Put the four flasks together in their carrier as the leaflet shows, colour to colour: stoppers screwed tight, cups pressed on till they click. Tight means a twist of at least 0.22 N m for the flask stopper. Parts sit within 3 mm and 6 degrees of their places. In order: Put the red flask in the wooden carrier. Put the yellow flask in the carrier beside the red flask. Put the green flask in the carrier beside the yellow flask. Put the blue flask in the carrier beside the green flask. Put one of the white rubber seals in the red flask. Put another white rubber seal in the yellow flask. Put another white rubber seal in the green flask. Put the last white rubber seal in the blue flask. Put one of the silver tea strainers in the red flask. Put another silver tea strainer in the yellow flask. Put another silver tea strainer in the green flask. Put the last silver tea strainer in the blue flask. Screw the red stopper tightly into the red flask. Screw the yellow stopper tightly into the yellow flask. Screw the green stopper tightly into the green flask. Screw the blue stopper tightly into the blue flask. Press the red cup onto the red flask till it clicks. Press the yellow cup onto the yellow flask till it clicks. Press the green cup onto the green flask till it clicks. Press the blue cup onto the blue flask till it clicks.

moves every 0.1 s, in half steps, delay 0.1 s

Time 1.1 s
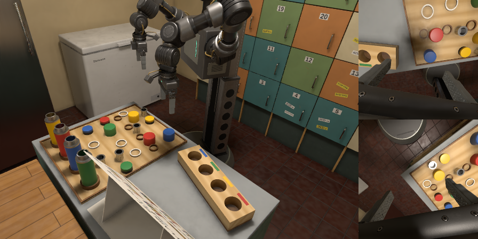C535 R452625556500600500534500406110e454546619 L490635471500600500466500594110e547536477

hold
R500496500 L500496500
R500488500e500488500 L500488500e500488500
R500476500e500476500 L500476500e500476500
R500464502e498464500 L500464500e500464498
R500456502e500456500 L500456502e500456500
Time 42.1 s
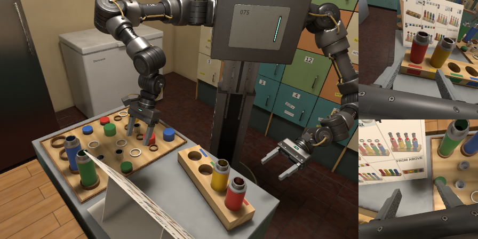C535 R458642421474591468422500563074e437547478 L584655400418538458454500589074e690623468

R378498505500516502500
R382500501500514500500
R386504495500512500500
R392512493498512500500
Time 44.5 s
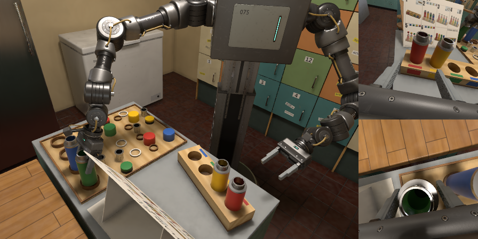C535 R413669412469591472432500574074e437565479 L584655400418538458454500589074e690623468

R498500500500500500460
R500500500500500500460
R500500500500500500460
hold
R500498500500500500460
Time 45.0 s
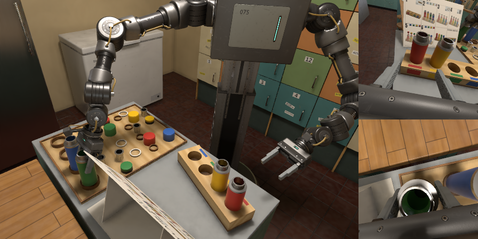C535 R413669412469591472432500574060e437565479 L584655400418538458454500589074e690623468

R500498500500500500490
R500496500500500500490
R500482500500500500490
R500464500
R500440500
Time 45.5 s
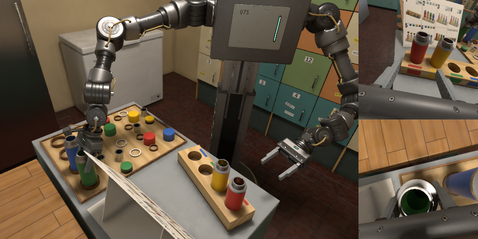C535 R413667412469591472433500574060e436563480 L584655400418538458454500589074e690623468

R502424500
R502426502
R502440502
R500466500e496474504
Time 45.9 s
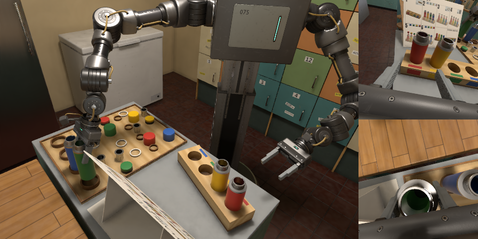C535 R413654412469591471432500574060e433556484 L584655400418538458454500589074e690623468

Re500484498
R500498500
hold
hold
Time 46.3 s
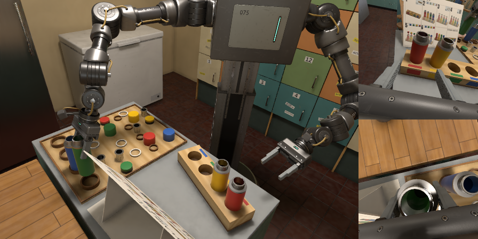C535 R413652412469591472432500574060e433554484 L584655400418538458454500589074e690623468

hold
R517494513500498500500
R533492525500496500500
R558486544500490500500
